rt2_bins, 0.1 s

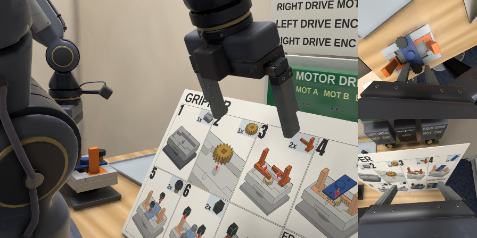R 352 -240 272, 42 0 -91, -1 -100 0, 110. L 303 241 100, 0 0 -100, -60 -80 0, 39. Base. Camera -29 -571 379, 61 76 -22, 79 -62 1

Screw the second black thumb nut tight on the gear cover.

0 128 128 128 128 128 128 0 128 128 128 128 128 152 166 128 128 128
